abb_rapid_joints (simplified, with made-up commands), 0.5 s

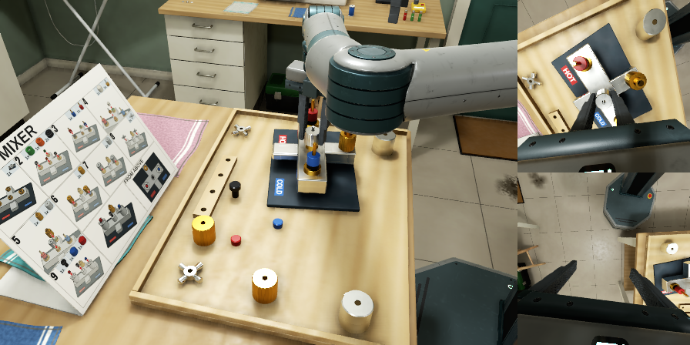R joints 85 43 -58 124 -77 115 -97, 476 -215 264, 0 0 -100, 0 100 0, 128. L joints 94 46 -99 114 89 -83 156, 553 229 104, 0 0 -100, -100 4 0, 36. Torso joints 754. Base. Camera 300 1063 687, 33 -71 -63, -91 -42 0
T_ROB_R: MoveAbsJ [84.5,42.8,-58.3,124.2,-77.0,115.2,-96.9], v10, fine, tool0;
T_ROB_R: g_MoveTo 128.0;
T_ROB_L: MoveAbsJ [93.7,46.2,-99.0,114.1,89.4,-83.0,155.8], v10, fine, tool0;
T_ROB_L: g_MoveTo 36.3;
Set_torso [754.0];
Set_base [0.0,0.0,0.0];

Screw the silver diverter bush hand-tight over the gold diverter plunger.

T_ROB_R: MoveAbsJ [84.5,42.8,-58.3,124.1,-77.1,115.2,-97.0], v10, fine, tool0;
T_ROB_L: MoveAbsJ [93.0,46.1,-99.3,113.8,88.6,-82.4,155.7], v20, fine, tool0;
T_ROB_L: g_MoveTo 27.9;
Set_base [0.0,-0.1,0.0];
